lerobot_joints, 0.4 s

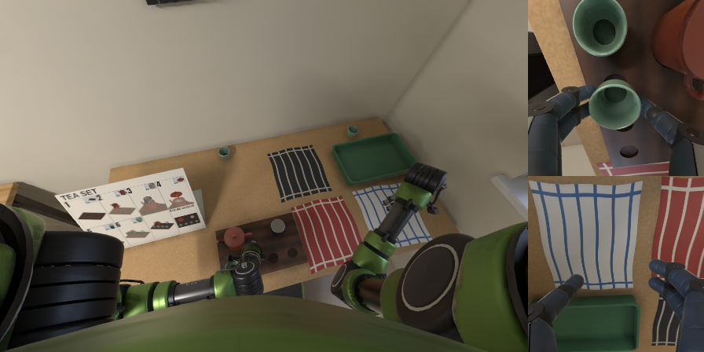R joints 35 0 119 -23 -86 -148, 392 -491 943, 0 0 -100, -31 95 0, 77, tips 0 -48 145, 12 47 147, -12 47 147. L joints -78 -31 126 -39 -86 -103, 189 44 837, 0 1 -100, 100 -1 0, 45, tips 0 32 145, 12 -31 147, -12 -31 147. Torso joints 667. Base. Camera 97 1 1655, 48 1 -87, 2 -100 0
{"right_j1.pos": 35.1, "right_j2.pos": -0.4, "right_j3.pos": 119.4, "right_j4.pos": -22.8, "right_j5.pos": -85.5, "right_j6.pos": -148.1, "right_grip.pos": 61, "right_thumb_x.pos": 0.0, "right_thumb_y.pos": -47.6, "right_thumb_z.pos": 145.2, "right_index_x.pos": 11.5, "right_index_y.pos": 46.7, "right_index_z.pos": 146.6, "right_middle_x.pos": -11.5, "right_middle_y.pos": 46.6, "right_middle_z.pos": 146.7, "left_j1.pos": -78.1, "left_j2.pos": -31.3, "left_j3.pos": 126.2, "left_j4.pos": -39.2, "left_j5.pos": -85.9, "left_j6.pos": -103.0, "left_grip.pos": 36, "left_thumb_x.pos": 0.0, "left_thumb_y.pos": 31.6, "left_thumb_z.pos": 145.2, "left_index_x.pos": 11.5, "left_index_y.pos": -31.0, "left_index_z.pos": 146.6, "left_middle_x.pos": -11.5, "left_middle_y.pos": -30.9, "left_middle_z.pos": 146.6, "t1.pos": 666.9, "forward.pos": 0.0, "left.pos": 0.0, "turn_left.pos": 0.0}

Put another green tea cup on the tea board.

{"right_j1.pos": 35.1, "right_j2.pos": -0.4, "right_j3.pos": 119.4, "right_j4.pos": -22.8, "right_j5.pos": -85.5, "right_j6.pos": -148.1, "right_grip.pos": 61, "right_thumb_x.pos": 0.0, "right_thumb_y.pos": -47.9, "right_thumb_z.pos": 145.2, "right_index_x.pos": 11.5, "right_index_y.pos": 46.6, "right_index_z.pos": 146.6, "right_middle_x.pos": -11.5, "right_middle_y.pos": 47.0, "right_middle_z.pos": 146.7, "left_j1.pos": -78.0, "left_j2.pos": -31.5, "left_j3.pos": 124.7, "left_j4.pos": -39.2, "left_j5.pos": -84.4, "left_j6.pos": -102.0, "left_grip.pos": 24, "left_thumb_x.pos": 0.0, "left_thumb_y.pos": 23.0, "left_thumb_z.pos": 143.0, "left_index_x.pos": 11.5, "left_index_y.pos": -23.5, "left_index_z.pos": 144.7, "left_middle_x.pos": -11.5, "left_middle_y.pos": -22.2, "left_middle_z.pos": 145.0, "t1.pos": 666.9, "forward.pos": 0.0, "left.pos": 0.0, "turn_left.pos": 0.0}
